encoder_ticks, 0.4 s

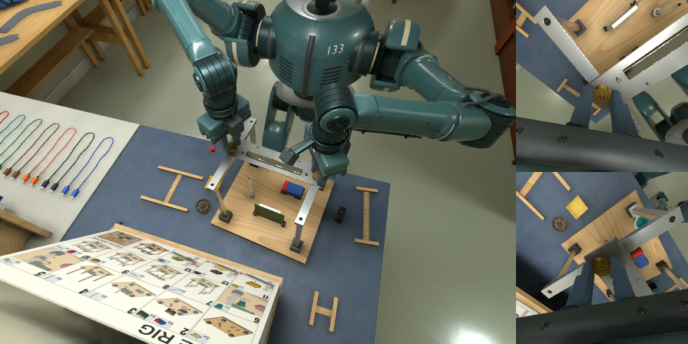R joints 148 22 -134 100 -39 73 165, 421 -121 260, 0 0 -100, -89 45 0, 24. L joints 107 29 -82 94 -74 106 -168, 441 101 259, 0 1 -100, -83 -55 -1, 24. Torso joints 344. Base. Camera 775 105 805, -47 -22 -86, -32 94 -6
3727,2300,521,3189,1604,2883,3931,24,3264,2376,1120,3119,1208,3249,139,24,344,0,0,2048

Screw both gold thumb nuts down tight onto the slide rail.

3727,2300,522,3190,1604,2883,3931,39,3263,2378,1120,3122,1208,3247,144,39,344,0,0,2048
